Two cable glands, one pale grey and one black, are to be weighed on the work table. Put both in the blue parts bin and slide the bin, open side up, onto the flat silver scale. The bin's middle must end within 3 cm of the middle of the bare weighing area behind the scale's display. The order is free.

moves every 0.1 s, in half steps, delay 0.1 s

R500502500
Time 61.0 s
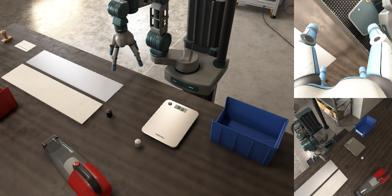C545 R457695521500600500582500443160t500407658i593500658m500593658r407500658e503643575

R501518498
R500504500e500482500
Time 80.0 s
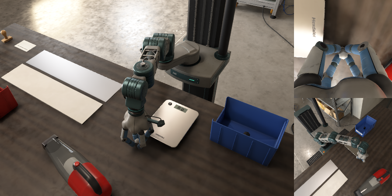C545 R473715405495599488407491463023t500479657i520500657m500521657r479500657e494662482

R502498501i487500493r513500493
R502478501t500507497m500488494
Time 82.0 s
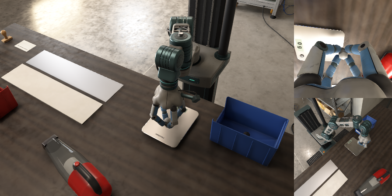C545 R506686407497599487405493469022t500480656i520500656m500521656r479500656e522641483

R607492514501506496500
R610498513501506496500
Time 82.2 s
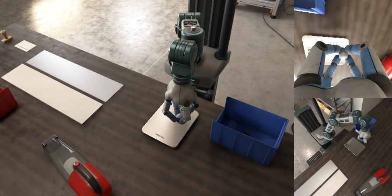C545 R518683409498599486404494471022t500480656i520500656m500521656r479500656e530638485

R608502512500508497500e576488517
R608504512500506497500e574492516
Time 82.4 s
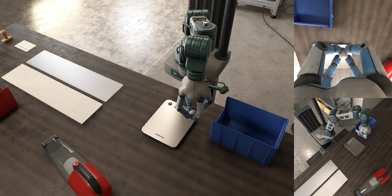C545 R529681410499599486404496474022t500480656i520500656m500521656r479500656e537637487

R611508512501506496500e564496513
R609514511501506496500e558498511
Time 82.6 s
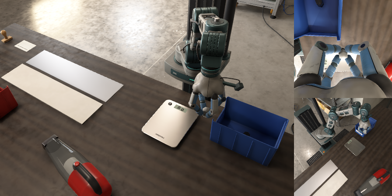C545 R542679411500599486403497476022t500480656i520500656m500521656r479500656e545636489

R607514511501506496500
R597504513498506496500
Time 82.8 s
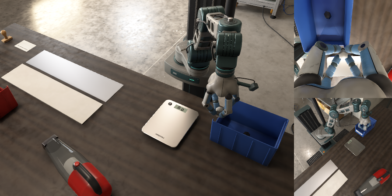C545 R553680411501599487402498479022t500480656i520500656m500521656r479500656e551636490

R582504512498504496500
R557506509
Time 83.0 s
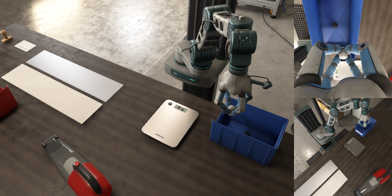C545 R564680413501599486402499481022t500480656i520500657m500521656r479500656e557636491

R532506508500502497500
R513506506
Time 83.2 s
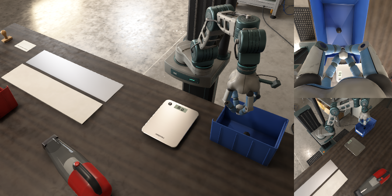C545 R570680413502599486402499481022t500480656i520500657m500521656r480500656e560636491

hold
hold
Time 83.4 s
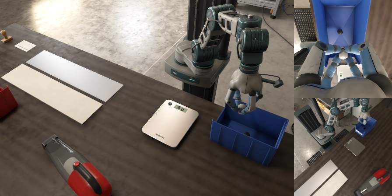C545 R571680413502599486402500482022t500480656i520500657m500521656r480500656e561636492

hold
hold
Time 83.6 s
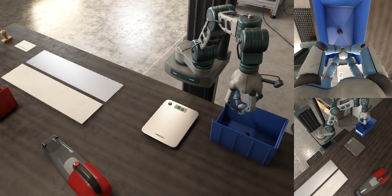C545 R571680413502599486402500482022t500480656i520500657m500521656r480500656e561636491

hold
R496510505
hold
R495510506
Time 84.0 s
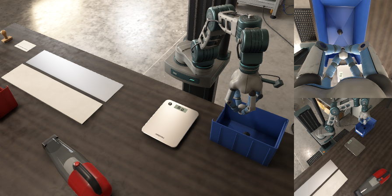C545 R571680413502599486402500482022t500480656i520500657m500521656r480500656e561636491

hold
hold
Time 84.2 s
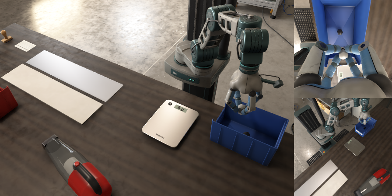C545 R571680413502599486402500482022t500480656i520500657m500521656r480500656e561636491

hold
R496520502504500498500
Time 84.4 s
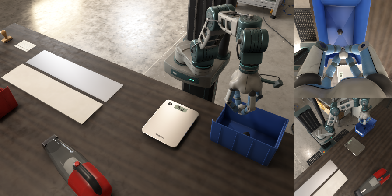C545 R571680413502599486402500482022t500480656i520500657m500521656r480500656e561636492

R493534502507500498500
R489558501514500496500e492522458
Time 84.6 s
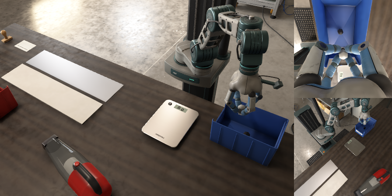C545 R571682413502599488402500482022t500480656i520500657m500521656r480500656e561636491

R490580503519500495500e499536443
R492598501515500497500e527546444
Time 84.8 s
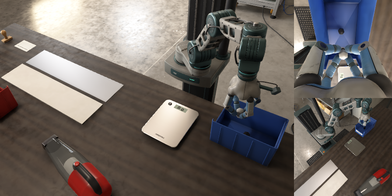C545 R570687413504600494402503482022t500480656i520500657m500521656r480500656e561639486

R498602506511500499500e544554451
R505596509e547554461
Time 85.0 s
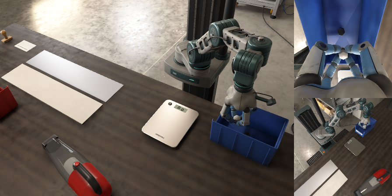C545 R569697412505600499402505482022t500480656i520500657m500521656r480500656e564645479

R501586508e543550475
R495566509e532538489
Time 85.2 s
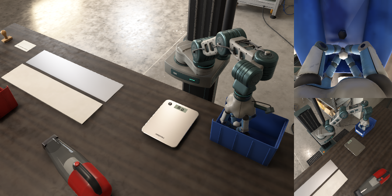C545 R570706413506600500402506482022t500480656i520500657m500521656r480500656e569652473

R498544509e518520499
R498524506
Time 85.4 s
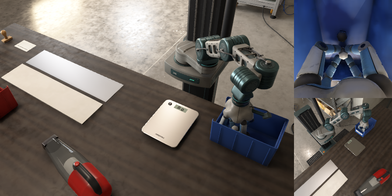C545 R570712413505600501402506482022t500480656i520500657m500521656r480500656e573658471

R496512505
hold
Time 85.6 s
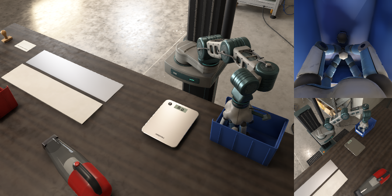C545 R570714413505600501402505482022t500480656i520500656m500521656r480500656e575661470

hold
Rt500506497i487501494m500489495r511501495
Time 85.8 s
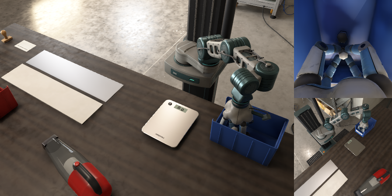C545 R570714413505600501402505482022t500480656i520500656m500521656r480500656e575661470

Rt500503499i494500498m500495498r505500498
Rt500499500i501500500m500501500r499500500
Rt500497500i503500500m500503500r497500500
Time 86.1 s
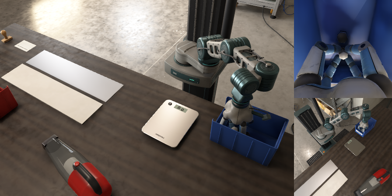C545 R570714413505600501402505482022t500480656i520500657m500521656r479500656e575661470

Rt500495500i505500500m500504500r496500500
Rt500489500i511500500m500511500r489500500
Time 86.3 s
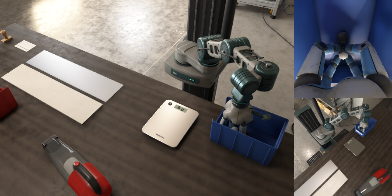C545 R570714413505600501402505482025t500478656i522500657m500522657r478500657e575661470

Rt500490501
Rm500508501r492500501
